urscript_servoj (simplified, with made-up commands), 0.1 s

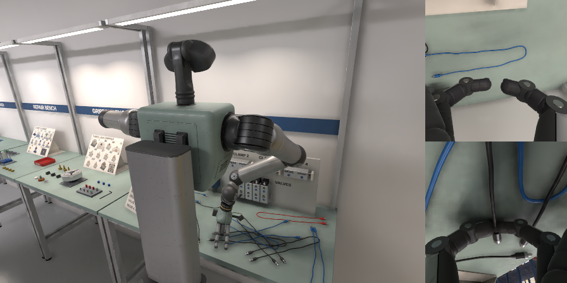R joints 63 17 -120 107 -48 -25 -39, 240 0 0, -17 20 -96, -86 -51 5, 1, tips 0 -11 127, 23 102 129, 0 7 129, -23 100 131. L joints 79 79 -91 98 -75 -3 -2, 457 501 203, 6 -3 -100, 34 94 0, 11, tips 0 15 129, 23 -101 130, 0 -14 131, -23 -101 130. Torso joints 923. Base. Camera -594 -458 793, 83 47 -31, 48 -88 -5
right: servoj([1.0952, 0.3009, -2.0890, 1.8715, -0.8372, -0.4310, -0.6847])
right: rq_move(253)
right: set_thumb([0.000, -0.011, 0.127])
right: set_index([0.023, 0.102, 0.129])
right: set_middle([0.000, 0.007, 0.129])
right: set_ring([-0.023, 0.100, 0.131])
left: servoj([1.3857, 1.3793, -1.5871, 1.7051, -1.3079, -0.0594, -0.0313])
left: rq_move(233)
left: set_thumb([0.000, 0.015, 0.129])
left: set_index([0.023, -0.101, 0.130])
left: set_middle([0.000, -0.014, 0.131])
left: set_ring([-0.023, -0.101, 0.130])
set_torso([0.923])
set_base([0.000, 0.000, 0.0000])

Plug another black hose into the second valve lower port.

right: servoj([1.0921, 0.3005, -2.0914, 1.8665, -0.8363, -0.4281, -0.6879])
right: rq_move(255)
right: set_thumb([0.000, 0.000, 0.121])
right: set_index([0.023, 0.094, 0.135])
right: set_middle([0.000, -0.010, 0.117])
right: set_ring([-0.023, 0.093, 0.136])
left: servoj([1.3864, 1.3793, -1.5867, 1.7051, -1.3089, -0.0592, -0.0311])
left: rq_move(232)
left: set_thumb([0.000, 0.016, 0.129])
left: set_index([0.023, -0.103, 0.129])
left: set_ring([-0.023, -0.103, 0.129])
set_base([0.000, 0.000, -0.0002])
